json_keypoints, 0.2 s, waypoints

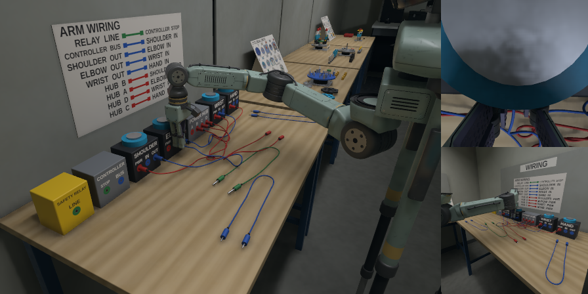R 825 68 60, 0 0 -100, 2 -100 0, 14. Base. Camera 238 873 547, 41 -79 -46, -88 -47 0
{"arm": {"points": [824.6, 67.9, 179.7, 824.6, 85.3, 59.8, 825.3, 51.3, 59.7]}, "base": [0.0, 0.0, 0.000]}

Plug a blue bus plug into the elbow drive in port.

{"arm": {"points": [823.5, 67.9, 180.9, 823.1, 93.2, 61.0, 824.2, 43.4, 60.8]}}
